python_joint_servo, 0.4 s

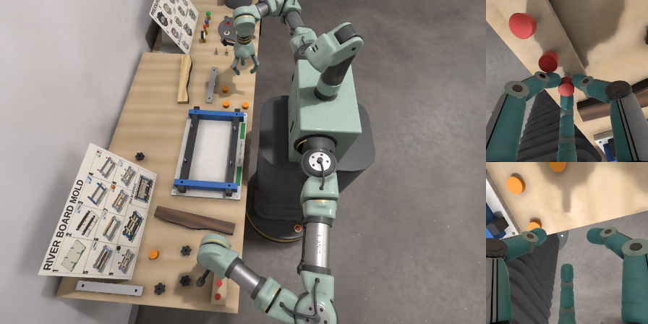R joints 69 80 -53 139 -126 129 -32, 293 -356 165, 0 0 -100, -72 -70 0, 56, tips 0 -36 146, 31 18 147, -31 18 146. L joints 85 90 -92 123 -125 101 1, 319 458 74, 0 0 -100, 100 0 0, 17, tips 0 16 147, 15 -9 147, -14 -8 148. Torso joints 382. Base. Camera 228 521 1002, 4 -43 -90, -100 -7 -1
right.servo_j([1.202, 1.404, -0.918, 2.432, -2.203, 2.257, -0.556])
right.gripper.move(0.056)
right.move_thumb(0.000, -0.036, 0.146)
right.move_index(0.031, 0.018, 0.147)
right.move_middle(-0.031, 0.018, 0.146)
left.servo_j([1.481, 1.579, -1.605, 2.143, -2.180, 1.758, 0.023])
left.gripper.move(0.017)
left.move_thumb(0.000, 0.016, 0.147)
left.move_index(0.015, -0.009, 0.147)
left.move_middle(-0.014, -0.008, 0.148)
torso.move(0.382)
base.move(0.000, 0.000, 0.000)

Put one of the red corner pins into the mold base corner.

right.move_index(0.031, 0.018, 0.146)
left.gripper.move(0.024)
left.move_thumb(0.000, -0.016, 0.125)
left.move_index(-0.023, 0.013, 0.114)
left.move_middle(0.024, 0.013, 0.113)
